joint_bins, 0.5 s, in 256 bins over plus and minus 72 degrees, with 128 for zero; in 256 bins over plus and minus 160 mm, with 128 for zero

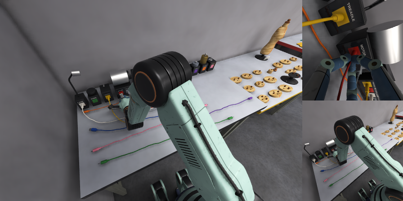R joints -20 34 119 20 -62 41, 602 160 49, 97 5 -24, 19 -76 63, 1, tips 0 -11 149, 5 1 146, -10 3 149. Torso joints 165. Base. Camera 51 181 593, 62 -24 -74, -37 -93 0

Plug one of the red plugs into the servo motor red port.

128 129 128 127 128 128 0 128 126 128 129 129 127 124 133 129 128 128 128 128
